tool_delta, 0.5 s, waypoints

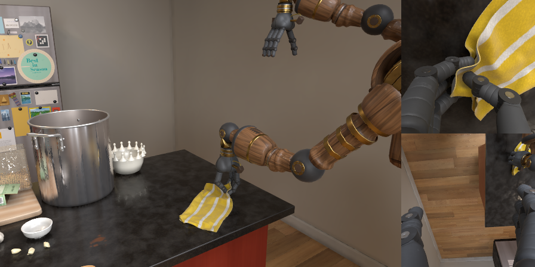R 323 54 1328, 0 100 0, -83 0 -56, 126, tips 0 -75 145, 23 74 147, 0 74 147, -23 74 147. L 95 570 1155, -5 100 -3, -91 -5 -41, 0, tips 0 1 140, 23 -1 142, 0 -15 147, -23 -2 143. Camera 1514, 0 28 96, 100 0 0

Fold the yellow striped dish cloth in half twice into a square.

R501500499 L509517474t500489494i500502500m500516495r500502500
